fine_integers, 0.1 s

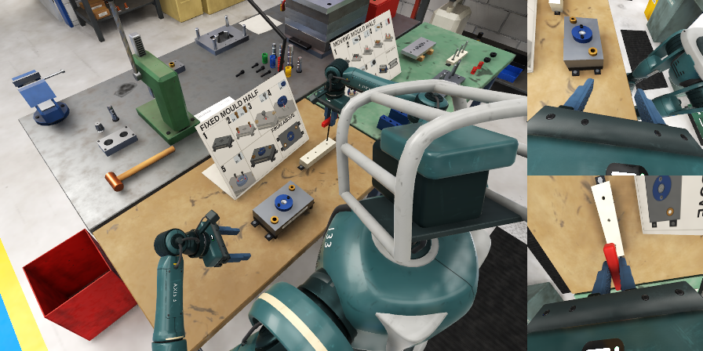R 507 -459 147, -3 0 -100, 100 -1 -3, 15. L 357 104 140, -25 -73 -64, -94 33 0, 73. Base. Camera -10 322 948, 48 -41 -77, -68 -73 -3
50704,-45891,14685,-22190,-21978,368,1538,35671,10442,13977,13614,-19106,6397,7341,0,0,0

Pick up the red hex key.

50546,-45052,15886,-21688,-22441,246,809,35672,10468,13954,13613,-19107,6398,7341,5,-14,-3
